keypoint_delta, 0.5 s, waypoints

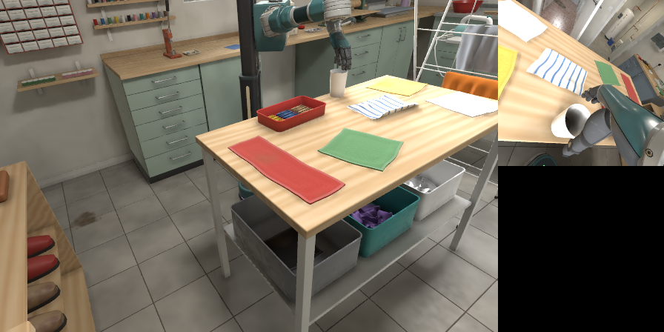R 415 380 1452, 1 100 1, 25 1 -97, 96, tips 15 -13 123, 21 105 124, 4 106 125, -12 107 122, -28 104 102. Camera 1379, -3 54 84, 100 6 0

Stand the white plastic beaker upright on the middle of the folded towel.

R492546494500500500500500500t500500500m500500500r500500500l500500500
